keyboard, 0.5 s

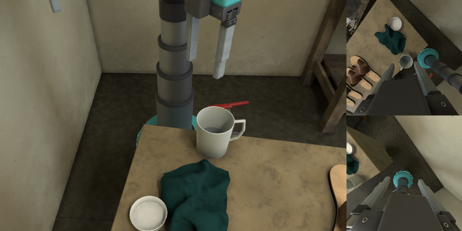R -279 296 638, 0 100 0, -68 0 73, 80. L 54 312 431, -2 100 -1, -66 -1 75, 56. Camera 1473, 0 72 69, 100 0 0

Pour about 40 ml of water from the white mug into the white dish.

L> d53 f41 w27 k5 e14 j10 x9
